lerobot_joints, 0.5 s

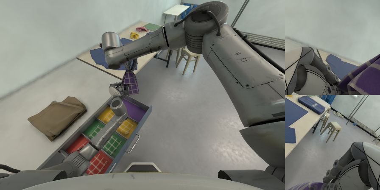R joints 101 17 -97 87 70 -88 134, 686 82 1127, 4 3 -100, 77 -64 1, 0, tips 17 40 135, 26 53 135, 6 58 136, -11 51 132. L joints 10 13 -32 91 -58 -51 143, 683 160 976, 85 -34 -41, -45 -87 -22, 0, tips 17 -42 135, 25 -54 136, 7 -54 137, -11 -51 132. Torso joints 860. Base. Head 0 52. Camera 132 1 1552, 62 0 -79, 0 -100 0
{"right_j1.pos": 100.7, "right_j2.pos": 17.0, "right_j3.pos": -97.3, "right_j4.pos": 87.3, "right_j5.pos": 70.5, "right_j6.pos": -88.5, "right_j7.pos": 133.7, "right_grip.pos": 0, "right_thumb_x.pos": 16.7, "right_thumb_y.pos": 39.5, "right_thumb_z.pos": 134.7, "right_index_x.pos": 25.9, "right_index_y.pos": 52.7, "right_index_z.pos": 135.2, "right_middle_x.pos": 6.1, "right_middle_y.pos": 58.0, "right_middle_z.pos": 136.3, "right_ring_x.pos": -11.2, "right_ring_y.pos": 51.2, "right_ring_z.pos": 131.5, "left_j1.pos": 10.1, "left_j2.pos": 12.7, "left_j3.pos": -32.2, "left_j4.pos": 90.5, "left_j5.pos": -58.0, "left_j6.pos": -50.9, "left_j7.pos": 142.9, "left_grip.pos": 0, "left_thumb_x.pos": 17.0, "left_thumb_y.pos": -41.9, "left_thumb_z.pos": 135.3, "left_index_x.pos": 25.2, "left_index_y.pos": -53.9, "left_index_z.pos": 135.6, "left_middle_x.pos": 7.5, "left_middle_y.pos": -54.2, "left_middle_z.pos": 136.8, "left_ring_x.pos": -11.2, "left_ring_y.pos": -51.2, "left_ring_z.pos": 131.7, "t1.pos": 860.1, "forward.pos": 0.0, "left.pos": 0.0, "turn_left.pos": 0.0, "pan.pos": -0.1, "tilt.pos": 51.6}

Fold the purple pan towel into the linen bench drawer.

{"right_j1.pos": 100.6, "right_j2.pos": 17.9, "right_j3.pos": -98.2, "right_j4.pos": 91.9, "right_j5.pos": 70.1, "right_j6.pos": -88.2, "right_j7.pos": 136.2, "right_grip.pos": 0, "right_thumb_x.pos": 18.7, "right_thumb_y.pos": 60.4, "right_thumb_z.pos": 126.8, "right_index_x.pos": 21.9, "right_index_y.pos": 41.1, "right_index_z.pos": 130.1, "right_middle_x.pos": 5.7, "right_middle_y.pos": 50.0, "right_middle_z.pos": 132.5, "right_ring_x.pos": -11.2, "right_ring_y.pos": 52.0, "right_ring_z.pos": 131.4, "left_j1.pos": 10.0, "left_j2.pos": 21.1, "left_j3.pos": -34.9, "left_j4.pos": 95.9, "left_j5.pos": -47.8, "left_j6.pos": -46.4, "left_j7.pos": 132.6, "left_grip.pos": 0, "left_thumb_x.pos": 19.7, "left_thumb_y.pos": -64.1, "left_thumb_z.pos": 126.8, "left_index_x.pos": 22.0, "left_index_y.pos": -41.7, "left_index_z.pos": 130.9, "left_middle_x.pos": 6.1, "left_middle_y.pos": -45.0, "left_middle_z.pos": 132.1, "left_ring_x.pos": -11.2, "left_ring_y.pos": -52.0, "left_ring_z.pos": 131.7, "t1.pos": 860.9, "forward.pos": -0.1, "left.pos": 0.1, "turn_left.pos": 0.0, "pan.pos": -0.1, "tilt.pos": 51.6}
